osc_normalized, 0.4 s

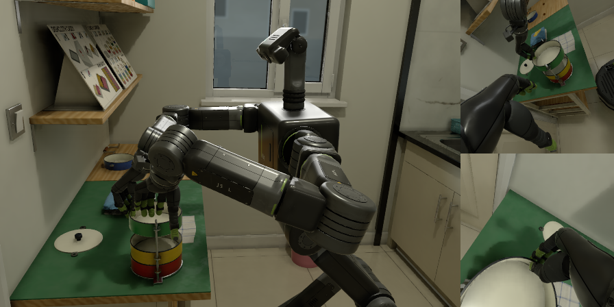R 490 34 171, -16 9 -98, 97 -17 -18, 0, tips 16 41 124, 22 52 126, 5 52 125, -13 47 122, -28 49 109. L 383 335 294, 0 0 -100, -35 94 0, 96, tips 15 12 123, 21 -106 124, 4 -106 125, -13 -107 122, -28 -104 102. Base. Camera 364 1104 700, -14 -94 -31, -99 14 3

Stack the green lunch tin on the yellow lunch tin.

[0.001, -0.007, -0.154, 0.000, 0.000, 0.000, 1.00, 0.000, 0.000, 0.000, 0.000, 0.000, 0.000, 0.000, 0.000, 0.000, 0.000, 0.000, 0.000, 0.000, 0.000, 0.000, 0.000, 0.000, 0.000, 0.000, 0.000, 0.000, -1.00, 0.000, 0.000, 0.000, 0.000, 0.000, 0.000, 0.000, 0.000, 0.000, 0.000, 0.000, 0.000, 0.000, 0.000, 0.000, 0.000, 0.000, 0.000]
